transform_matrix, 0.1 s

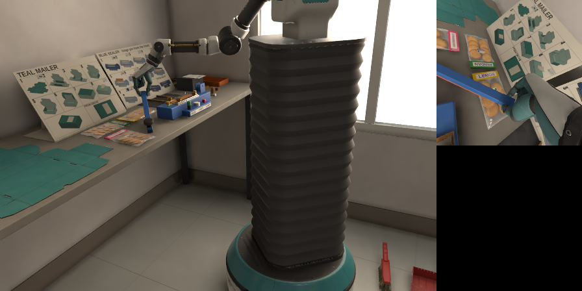R 536 -462 878, 0 1 -100, 100 1 0, 5, tips 16 33 124, 16 61 125, 7 45 63, -10 43 56, -22 42 51. Base. Camera 572 1204 1277, -20 -90 -38, -97 24 -5
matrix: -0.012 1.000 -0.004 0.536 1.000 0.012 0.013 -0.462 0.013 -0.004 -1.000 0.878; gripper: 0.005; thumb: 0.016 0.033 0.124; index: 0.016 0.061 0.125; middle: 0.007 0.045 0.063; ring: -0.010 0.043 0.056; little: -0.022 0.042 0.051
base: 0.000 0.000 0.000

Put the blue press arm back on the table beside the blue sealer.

matrix: -0.010 1.000 -0.002 0.536 1.000 0.010 0.007 -0.469 0.007 -0.002 -1.000 0.855; gripper: 0.000; thumb: 0.019 0.065 0.109; index: 0.022 0.031 0.110; middle: 0.006 0.044 0.063; little: -0.021 0.041 0.052
